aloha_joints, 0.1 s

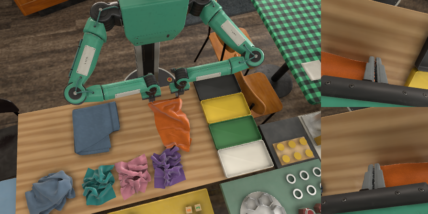R joints 71 32 -103 124 -116 81 -84, 385 -83 93, 0 0 -100, 0 100 0, 2. L joints 74 32 -105 125 -115 79 -83, 385 86 97, 0 0 -100, 0 100 0, 3. Torso joints 726. Base. Camera 953 -209 1293, -39 13 -91, 25 97 3
[1.295, 0.564, -1.835, 2.173, -2.005, 1.379, -1.456, 0.03, 1.244, 0.565, -1.792, 2.165, -2.032, 1.407, -1.468, 0.02, 0.726, 0.000, 0.000, 0.000]

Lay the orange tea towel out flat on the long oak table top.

[1.247, 0.556, -1.870, 2.190, -2.078, 1.370, -1.410, 0.03, 1.200, 0.557, -1.825, 2.181, -2.099, 1.399, -1.426, 0.03, 0.726, 0.000, 0.000, 0.000]
